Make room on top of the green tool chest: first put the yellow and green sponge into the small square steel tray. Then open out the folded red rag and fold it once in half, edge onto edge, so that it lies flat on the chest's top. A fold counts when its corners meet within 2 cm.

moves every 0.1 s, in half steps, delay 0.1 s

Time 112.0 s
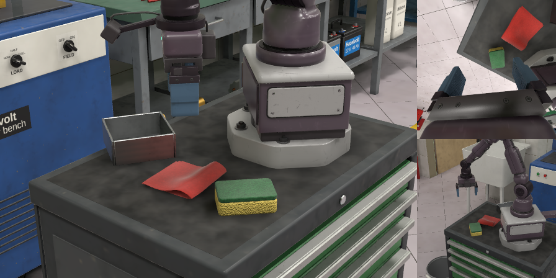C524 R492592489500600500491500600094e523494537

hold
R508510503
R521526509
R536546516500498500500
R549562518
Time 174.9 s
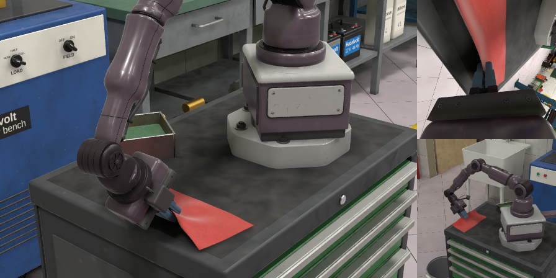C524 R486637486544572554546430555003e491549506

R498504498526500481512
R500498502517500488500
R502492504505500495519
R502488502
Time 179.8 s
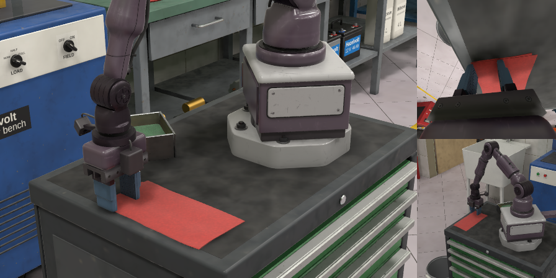C524 R464641502500600500564500577041e486525525

hold
R498496502
R498486502
R498466502
R502444498
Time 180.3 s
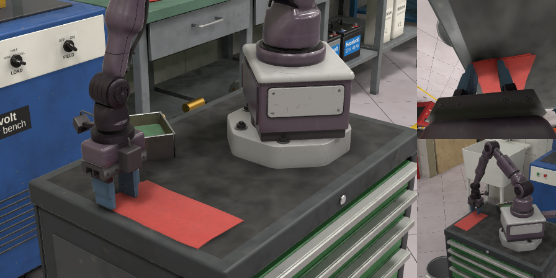C524 R463640503500600500564500577041e487524526

R506422487e528446529
R511408474
R519410457
R529418440
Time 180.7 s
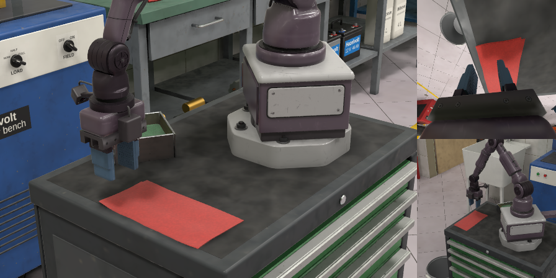C524 R465624500500600500564500577041e493513531

R532422431
R530428434
R525442446
R519458461
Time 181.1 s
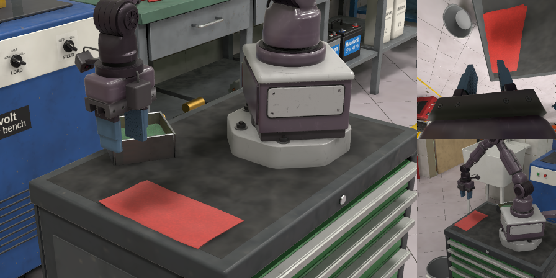C524 R471606486500600500564500577041e502506530

R512478480
R503492494
hold
hold
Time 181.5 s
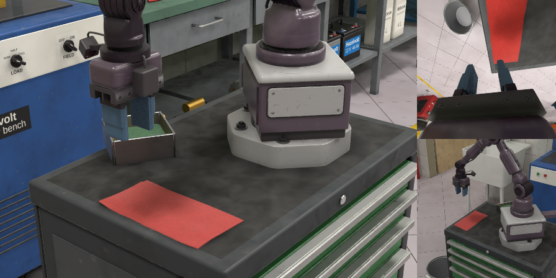C524 R473600481500600500564500577041e505504530

hold
hold
hold
hold
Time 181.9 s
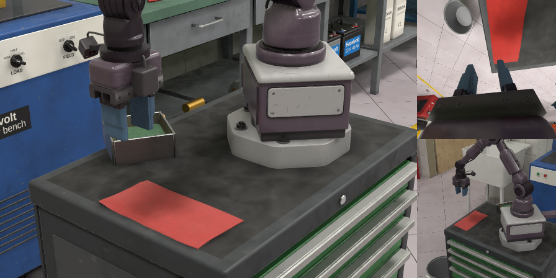C524 R473600481500600500564500577041e505504530

hold
hold
hold
hold
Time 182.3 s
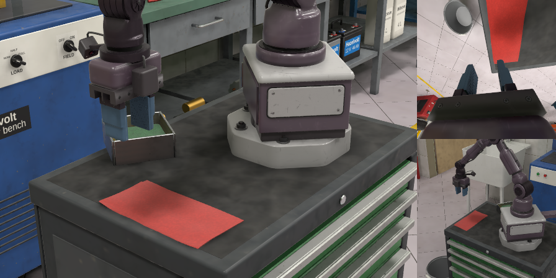C524 R473600481500600500564500577041e505504530

done
